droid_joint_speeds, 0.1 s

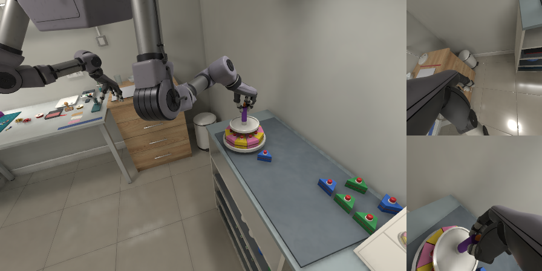R joints -29 10 115 -19 -60 50, 307 -371 192, 0 0 -100, 79 -61 0, 14, tips 12 32 124, 22 61 125, 5 61 125, -12 43 56, -28 40 50. L joints -46 13 135 6 -72 6, 167 305 212, -33 4 -94, -94 5 34, 96, tips 15 12 123, 26 -105 124, 5 -106 125, -16 -106 122, -40 -102 103. Torso joints 718. Base. Camera -419 -599 604, 69 43 -58, 46 -88 -11

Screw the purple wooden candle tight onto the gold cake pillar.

[-0.11, 0.20, 0.09, 0.40, 0.27, -0.52, 1.00, 0.000, 0.000, 0.000, 0.000, 0.000, 0.000, 0.000, 0.000, 0.000, 0.000, 0.000, 0.000, 0.000, 0.000, 0.000, 0.00, 0.06, 0.01, 0.02, 0.00, 0.05, 0.00, 0.000, 0.000, 0.000, 0.000, 0.000, 0.000, 0.000, 0.000, 0.000, 0.000, 0.000, 0.000, 0.000, 0.000, 0.000, -0.001, 0.000, 0.000, 0.00]
